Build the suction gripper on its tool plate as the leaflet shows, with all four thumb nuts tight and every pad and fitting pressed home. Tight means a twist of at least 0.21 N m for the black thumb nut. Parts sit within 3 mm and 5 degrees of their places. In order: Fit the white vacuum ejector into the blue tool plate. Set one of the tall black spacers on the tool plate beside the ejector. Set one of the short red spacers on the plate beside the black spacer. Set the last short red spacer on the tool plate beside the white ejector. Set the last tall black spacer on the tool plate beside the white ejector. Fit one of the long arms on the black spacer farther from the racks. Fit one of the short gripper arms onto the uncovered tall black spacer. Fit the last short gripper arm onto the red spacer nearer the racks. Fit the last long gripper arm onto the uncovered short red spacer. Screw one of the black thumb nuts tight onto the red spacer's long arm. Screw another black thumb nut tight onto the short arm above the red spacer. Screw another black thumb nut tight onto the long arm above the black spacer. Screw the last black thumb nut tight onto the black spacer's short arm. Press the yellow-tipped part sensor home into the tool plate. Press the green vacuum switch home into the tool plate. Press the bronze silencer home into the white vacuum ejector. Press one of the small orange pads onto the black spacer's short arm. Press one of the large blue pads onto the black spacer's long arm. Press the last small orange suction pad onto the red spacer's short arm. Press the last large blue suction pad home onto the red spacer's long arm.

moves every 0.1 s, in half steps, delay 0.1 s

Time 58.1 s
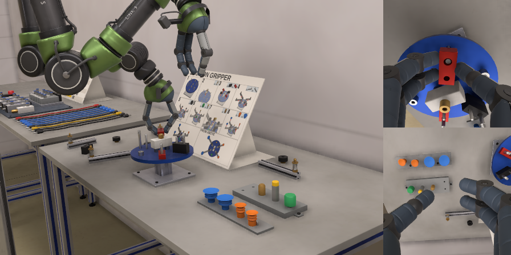C515 R498537531500600500443500582030t500476646i512523647m488523647e422535534 L469591604498600499600502504015t500517645i512484646m488485647e372536634

hold
hold
hold
hold
hold
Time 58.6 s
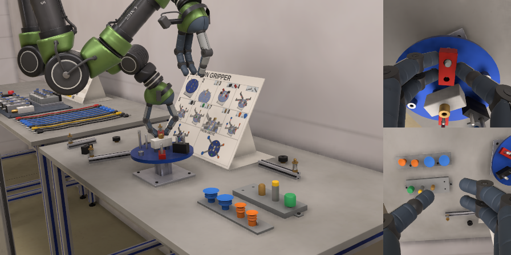C515 R498537531500600500443500582030t500476646i512523647m488523647e422535534 L469593604498600499600502504015t500517645i512484646m488485647e372536634

L498514501
L498530501
L498536501
L498532501t500494498i500506498m500507498
Lt500498499i500502499m500502499
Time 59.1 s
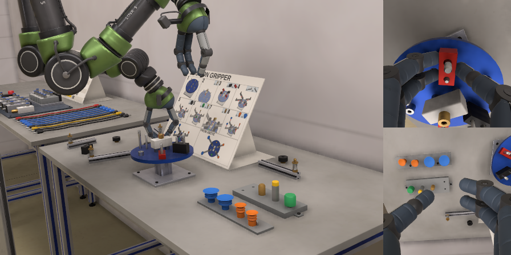C515 R498537531500600500443500582030t500476646i512523647m488523647e422535534 L469597604498600499600502505015t500517645i512484646m488485647e372536634

L498506501t500501500i500499500m500499500
Lt500502500i500498500m500498500
Lt500503500i500497500m500497500
Lt500504500i500496500m500496500
Lt500504500i500496500m500494500
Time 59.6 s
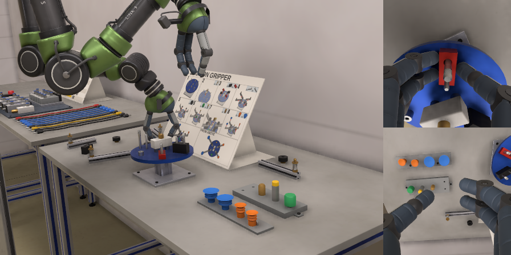C515 R498537531500600500443500582030t500476646i512523647m488523647e422535534 L469599604498600499600502504020t500519645i512482646m488483647e372536634

hold
hold
L498476501
L495452505500496500500i500499501
L483416519500480500500
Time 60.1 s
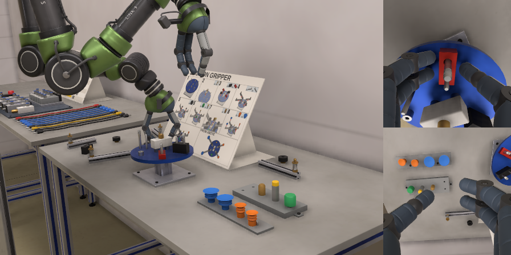C515 R498537531500600500443500582030t500476646i512523647m488523647e422535534 L469598604498600499600502505029t500523645i512478646m488477647e372536634

L471394538500462500500
L453402559500440500500
L442430575501424502500
L435462584503414503500
L433484585503410503500
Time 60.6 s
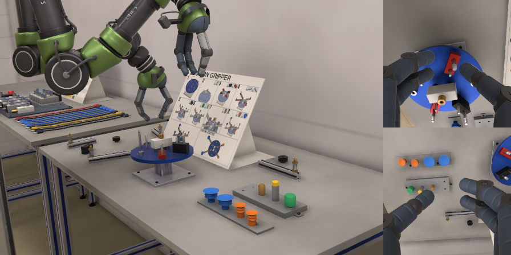C515 R498537531500600500443500582030t500476646i512523647m488523647e422535534 L463580613499600498594502534029t500523645i512477647m488477647e366536636

L435500586504410501500
L435510586504410501500
L433520585504410501500
L433526585504410501500
L433530587503410503500
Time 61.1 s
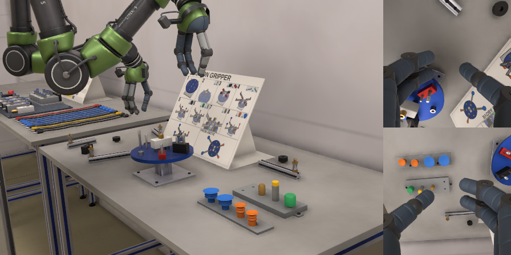C515 R498537531500600500443500582030t500476646i512523647m488523647e422535534 L449579631499600498553502585029t500523645i512477647m488477647e358535638

L433536587501410502500
L433540587502410500500
L433544585504410501500
L433546585503410503500
L433550585503412503500
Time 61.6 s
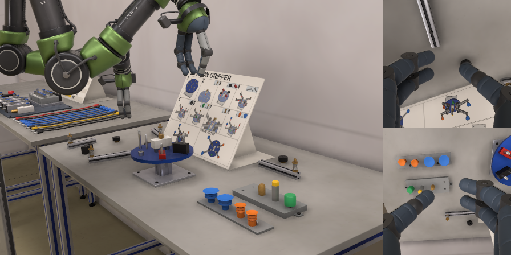C515 R498537531500600500443500582030t500476646i512523647m488523647e422535534 L435587650500600498489502599029t500523645i512477647m488477647e351534636

L433554585501412502500
L434556581502414500500
L445554569502426500500
L457546554502442500500
L472530533502464500500
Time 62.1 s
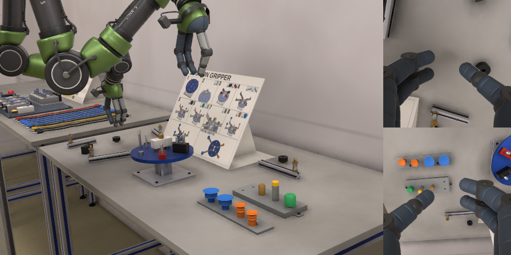C515 R498537531500600500443500582030t500476646i512523647m488523647e422535534 L422598667500600498432501573029t500523645i512477647m488477647e352534630

hold
hold
hold
hold
B499497505
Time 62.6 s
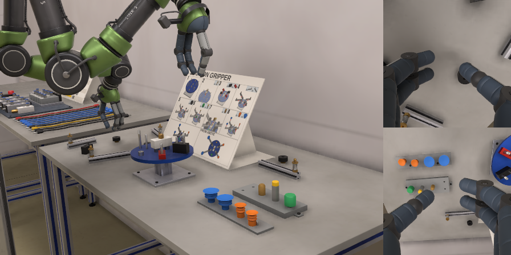C515 R498537531500600500443500582030t500476646i512523647m488523647e422535534 L419602671500600499421501561029t500523645i512477647m488477647e353535629

B497488518
B495476536
B493467551
B492462559
B492461558
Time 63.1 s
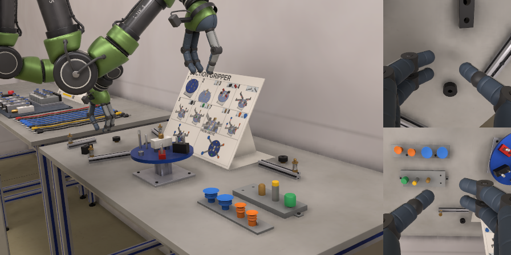C515 R504537536500600500433500574030t500476646i512523647m488523647e427535530 L408602666500600499414501551029t500523645i512477647m488477647e349535618

B493465551
B494475538
B497488520
hold
hold
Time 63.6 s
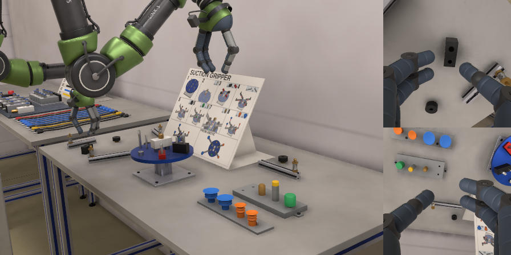C515 R512537540500600500424500565030t500476646i512523647m488523647e437535524 L398602655500600500408500539029t500523645i512477647m488477647e346535598

hold
hold
hold
hold
hold
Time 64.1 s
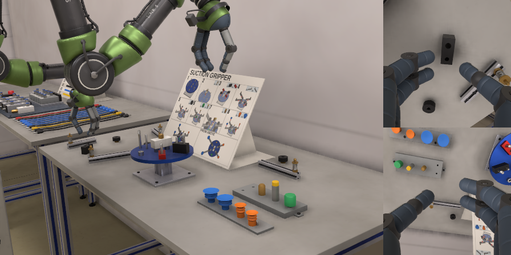C515 R511537541500600500424500565030t500476646i512523647m488523647e436535525 L398602657500600499408501539029t500523645i512477647m488477647e346535599

hold
hold
hold
hold
hold
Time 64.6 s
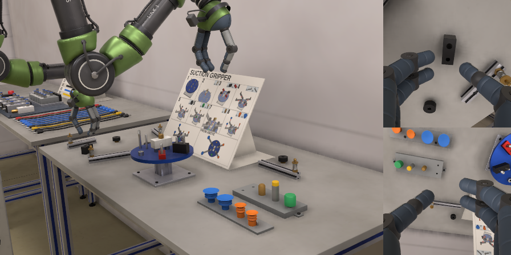C515 R511537542500600500424500565030t500476646i512523647m488523647e436535525 L398602657500600499408501539029t500523645i512477647m488477647e346535599

L500516498502502500500
L502532499
L502532500
L502518500
hold
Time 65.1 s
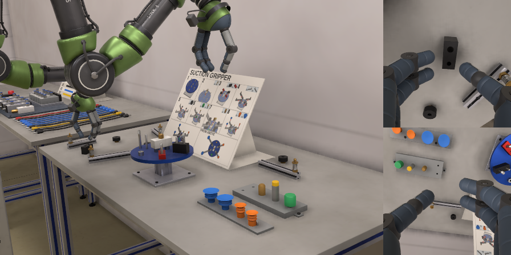C515 R511537541500600500424500565030t500476646i512523647m488523647e436535525 L399607657500600500408500540029t500523645i512477647m488477647e346535599

hold
hold
L494510499
L492522498
L492534500
L494540501
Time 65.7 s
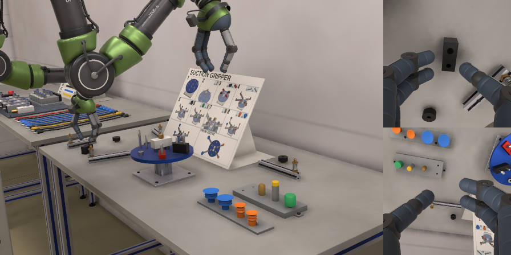C515 R511537541500600500424500565030t500476646i512523647m488523647e436535525 L398609657500600500408500540029t500523645i512477647m488477647e347535599

L496538501
L496534499t500497501i500505500m500505500
L498522500t500496501i500506500
L499512498i500506500m500506500
Lt500494500i500506500m500506500
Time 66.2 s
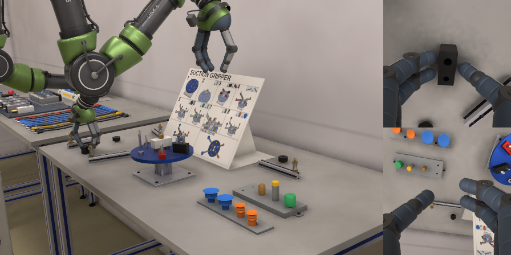C515 R511537541500600500424500565030t500476646i512523647m488523647e436535525 L398616657500600500408500540024t500521646i512480647m488480647e348535600

Lt500494500i500506500m500506500
L498500500t500496500i500506500m500506500
Lt500496498i500503498m500503498
Lt500492496i500506497m500505497
Lt500488495i500509496m500508497
L500488498t500488495m500508497
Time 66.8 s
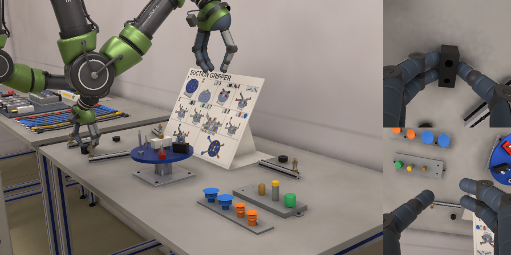C515 R511537541500600500424500565030t500476646i512523647m488523647e436535525 L398617657500600500408500540016t500518646i512485647m488484647e348535600

L503468495500502500500m500509497
L515440479502514499500
L535416457502530499500t500490496i500510496
L556404435500546498500
L570406420500558498500
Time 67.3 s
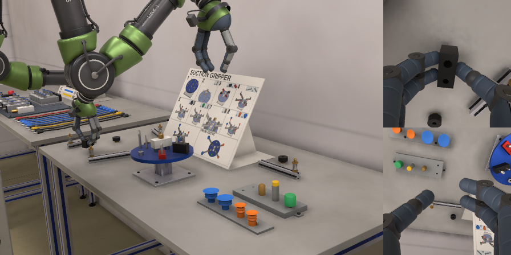C515 R511537541500600500424500565030t500476646i512523647m488523647e436535525 L400608654500600501411500546015t500517645i512485647m488484647e345535599

L580416412499566498500
L585426407499570498500
L589432401499572498500
L591438398498574500500
L594442396496576499500
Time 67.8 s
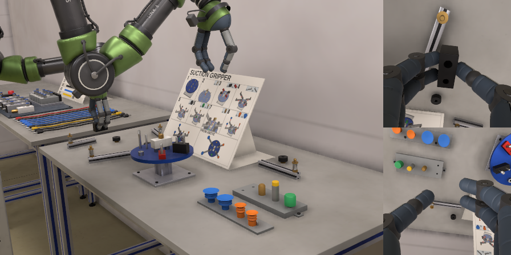C515 R511537541500600500424500565030t500476646i512523647m488523647e436535525 L417591636502600501442500582015t500517645i512485647m488484647e342534606

L594448395496576499500
L596452395496578499500
L597458393496578501500
L599466392496580501500
L599476392496580501500
